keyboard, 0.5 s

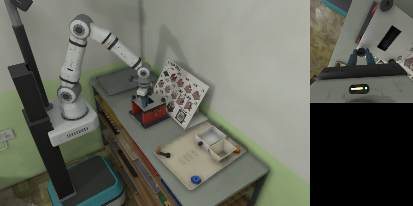R -59 851 1136, 0 100 0, 40 0 92, 25. Base. Camera 1018, 0 60 80, 100 0 0

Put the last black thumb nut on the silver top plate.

> a1 f14 w1 x25
